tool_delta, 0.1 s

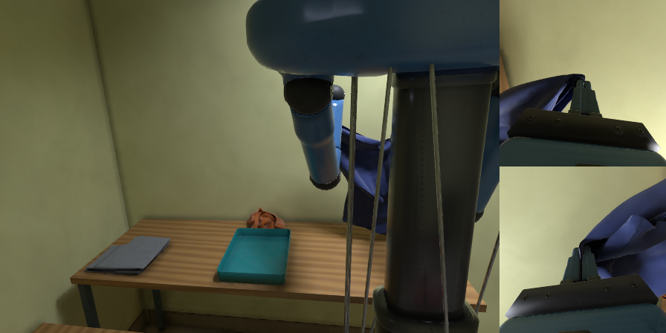R 603 276 1294, 18 27 95, -24 94 -22, 7. L 317 144 1373, 6 38 92, 19 -91 37, 1. Base. Camera 746, -2 25 97, 100 7 0

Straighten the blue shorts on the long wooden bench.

R505467502498500494499 L503502502498496495499 B500500500
